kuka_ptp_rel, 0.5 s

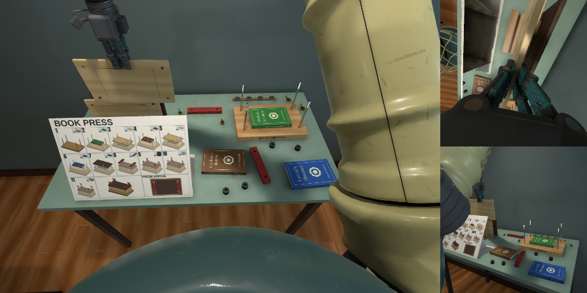R joints 133 0 43 80 -34 -63 -30, 797 125 366, 4 3 -100, 98 -22 4, 9. Torso joints 679. Head -14 52. Camera 123 -18 721, 60 -15 -78, -25 -97 0

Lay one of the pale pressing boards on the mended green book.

PTP_REL {A1 6.12, A2 9.88, A3 -2.74, A4 11.32, A5 -3.85, A6 9.85, A7 -2.60}
GRIP(0.0)
